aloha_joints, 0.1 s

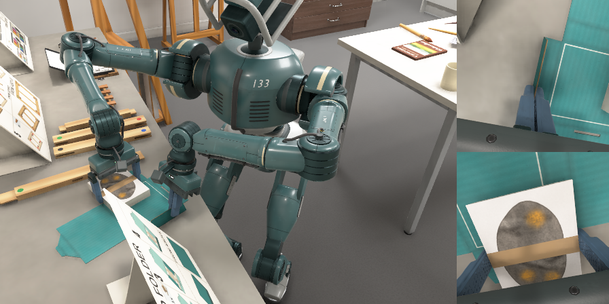R joints 117 48 -121 112 -77 75 -14, 425 -217 19, 0 0 -100, 94 -34 0, 107. L joints 97 14 -95 101 -97 80 -111, 438 -32 27, 24 -9 -97, -34 -94 0, 1. Torso joints 256. Base. Camera 1035 414 761, -72 -35 -60, -44 90 0
[1.696, 0.243, -1.649, 1.771, -1.701, 1.402, -1.936, 0.01, 2.044, 0.846, -2.107, 1.951, -1.342, 1.305, -0.236, 0.98, 0.256, 0.000, 0.000, 0.000]

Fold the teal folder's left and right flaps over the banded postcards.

[1.702, 0.243, -1.643, 1.767, -1.691, 1.408, -1.942, 0.00, 2.031, 0.848, -2.114, 1.951, -1.354, 1.293, -0.235, 0.85, 0.255, 0.000, 0.000, 0.000]
